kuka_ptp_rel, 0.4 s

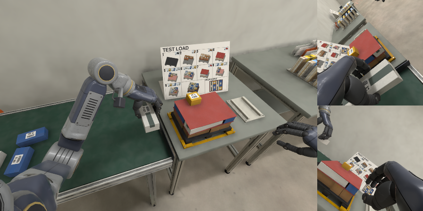R joints 91 26 -41 96 99 -87 -64, 425 -358 205, 56 44 -70, 56 43 71, 21, tips 15 28 124, 21 65 126, 4 64 125, -13 65 122, -27 67 110. L joints 28 50 -39 98 62 -100 -27, 477 101 201, 0 0 -100, -40 92 0, 49, tips 15 -15 125, 21 -79 125, 4 -79 125, -13 -79 122, -28 -76 109. Torso joints 581. Base. Camera 111 14 643, 68 8 -73, 12 -99 0

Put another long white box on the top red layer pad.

R: PTP_REL {A1 0.22, A2 -0.29, A3 -0.04, A4 0.69, A5 -0.14, A6 -0.09, A7 0.28}
L: PTP_REL {A1 0.39, A2 -0.20, A3 0.13, A4 0.37, A5 0.18, A6 -0.20, A7 -0.15}
L: GRIP(33.8)
L: SET_thumb({thumb_x -0.4, thumb_y 2.0, thumb_z -0.6})
L: SET_index({index_x 0.2, index_y -0.9, index_z 0.6})
L: SET_little({little_x 0.1, little_y 1.6, little_z 0.0})
SET_base({forward 44.4, left -97.3, turn_left 0.00})
